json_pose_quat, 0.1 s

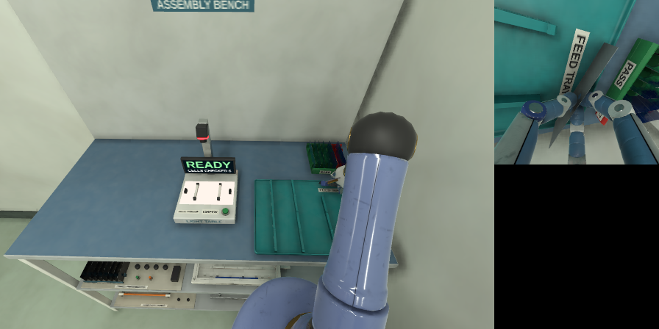R 585 -220 45, 41 -12 -90, 87 -25 43, 4, tips 0 -8 148, 9 6 148, -9 6 147. Base. Head 0 46. Camera 21 151 738, 70 0 -72, 0 -100 0
{"arm": {"position": [0.585, -0.220, 0.045], "rotation": [0.174, 0.780, 0.586, 0.132], "gripper": 0.004, "thumb": [0.000, -0.008, 0.148], "index": [0.009, 0.006, 0.148], "middle": [-0.009, 0.006, 0.147]}, "base": [0.000, 0.000, 0.000], "head": [0.000, 0.798]}

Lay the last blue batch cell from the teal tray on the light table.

{"arm": {"position": [0.583, -0.216, 0.064], "gripper": 0.001, "thumb": [0.000, -0.009, 0.147], "index": [0.010, 0.005, 0.147], "middle": [-0.004, 0.002, 0.146]}}
